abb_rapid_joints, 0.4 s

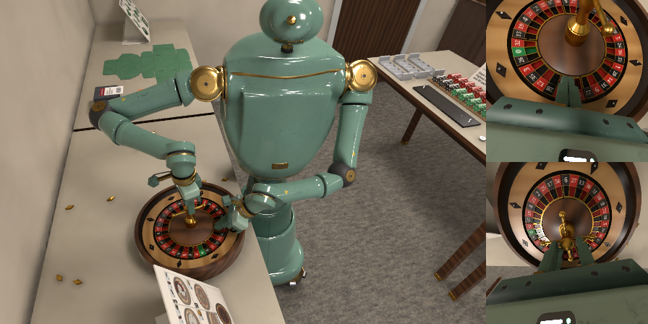R joints 34 78 -43 139 109 -108 159, 293 -320 993, 0 0 -100, -93 -37 0, 35. L joints 42 -5 -74 83 71 -70 -7, 306 -229 893, -10 -66 -75, -99 15 -1, 0. Torso joints 393. Base. Camera 913 -245 1754, -72 11 -68, 12 99 3
T_ROB_R: MoveAbsJ [34.1,78.4,-42.6,139.0,108.8,-108.5,158.8], vmax, fine, tool0;
T_ROB_R: g_MoveTo 34.6;
T_ROB_L: MoveAbsJ [41.8,-5.5,-74.1,83.0,70.6,-70.2,-6.6], vmax, fine, tool0;
T_ROB_L: g_MoveTo 0.2;
Set_torso [393.0];
Set_base [0.0,0.0,0.0];

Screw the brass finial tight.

T_ROB_R: MoveAbsJ [33.6,78.1,-42.0,138.9,109.0,-108.9,142.8], vmax, fine, tool0;
T_ROB_L: MoveAbsJ [41.8,-5.5,-74.1,82.9,70.6,-70.1,-6.6], vmax, fine, tool0;
T_ROB_L: g_MoveTo 0.0;
